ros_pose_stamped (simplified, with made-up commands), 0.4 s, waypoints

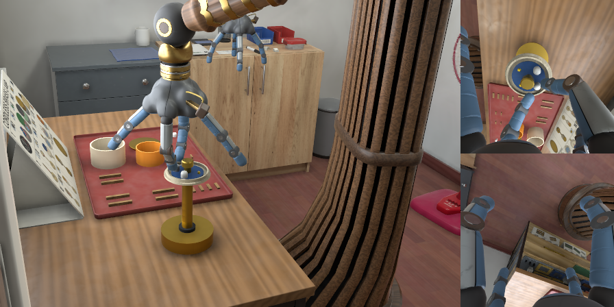R 297 -498 160, 0 0 -100, 0 100 0, 195, tips 0 -110 179, 109 0 179, 0 109 179, -109 0 179. L 531 510 206, 0 0 -100, 29 96 0, 25, tips 0 22 179, 142 0 161, -1 -22 179, -141 0 161. Base. Camera 520 1507 681, -10 -90 -42, -100 9 4
right_pose: {position: {x: 0.2974, y: -0.4983, z: 0.1603}, orientation: {x: 0.000, y: -1.000, z: 0.000, w: 0.001}}
right_gripper: {position: 0.1954}
right_thumb: {thumb_x: 0.0000, thumb_y: -0.1096, thumb_z: 0.1789}
right_index: {index_x: 0.1094, index_y: -0.0001, index_z: 0.1790}
right_middle: {middle_x: 0.0000, middle_y: 0.1094, middle_z: 0.1790}
right_ring: {ring_x: -0.1094, ring_y: -0.0001, ring_z: 0.1790}
left_pose: {position: {x: 0.5306, y: 0.5100, z: 0.2059}, orientation: {x: -0.145, y: -0.989, z: 0.000, w: 0.000}}
left_gripper: {position: 0.0251}
left_thumb: {thumb_x: 0.0000, thumb_y: 0.0224, thumb_z: 0.1791}
left_index: {index_x: 0.1420, index_y: 0.0001, index_z: 0.1611}
left_middle: {middle_x: -0.0005, middle_y: -0.0223, middle_z: 0.1787}
left_ring: {ring_x: -0.1414, ring_y: 0.0001, ring_z: 0.1614}
base: {forward: 0.0000, left: 0.0000, turn_left: 0.000}

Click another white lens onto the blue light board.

right_pose: {position: {x: 0.2970, y: -0.4987, z: 0.1603}, orientation: {x: 0.000, y: -1.000, z: -0.001, w: 0.001}}
right_index: {index_x: 0.1093, index_y: -0.0001, index_z: 0.1790}
right_middle: {middle_x: 0.0000, middle_y: 0.1093, middle_z: 0.1790}
right_ring: {ring_x: -0.1093, ring_y: -0.0001, ring_z: 0.1790}
left_pose: {position: {x: 0.5352, y: 0.4461, z: 0.2273}, orientation: {x: -0.133, y: -0.991, z: 0.000, w: -0.001}}
left_gripper: {position: 0.0253}
left_thumb: {thumb_x: 0.0000, thumb_y: 0.0225, thumb_z: 0.1791}
left_index: {index_x: 0.1460, index_y: 0.0001, index_z: 0.1581}
left_middle: {middle_x: -0.0005, middle_y: -0.0228, middle_z: 0.1788}
left_ring: {ring_x: -0.1452, ring_y: 0.0001, ring_z: 0.1580}
base: {forward: 0.0001, left: 0.0000, turn_left: 0.000}
